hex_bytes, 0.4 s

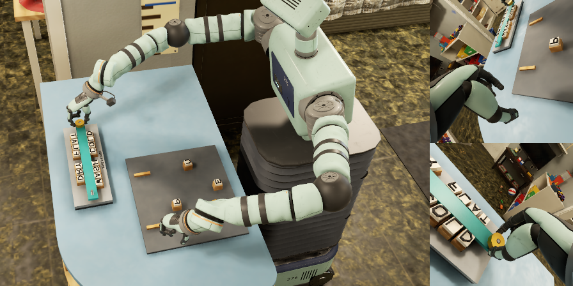R -345 1253 1263, -1 100 0, -94 -1 -33, 13, tips 10 21 105, 15 58 105, 5 37 59. L -18 1203 805, 0 100 0, 90 0 -43, 27, tips 12 -12 104, 13 -67 105, 5 -36 62. Base. Camera 1308, 5 72 69, 100 -8 0

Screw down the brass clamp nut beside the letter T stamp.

800800800800800800BCF7DA73981E7F68B781A800800800800800800800800800A8F800800800800800800800800800800800800
